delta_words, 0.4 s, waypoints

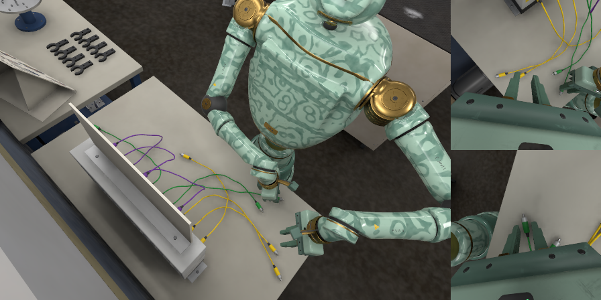R 275 950 348, 41 91 -10, -22 0 -98, 24. L 251 816 168, -42 91 3, 5 -1 100, 24. Base. Camera 982, 8 87 49, 100 -9 0

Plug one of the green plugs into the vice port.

R right 3 down 18 tipaway 0 close 24 L right 0 B500500500
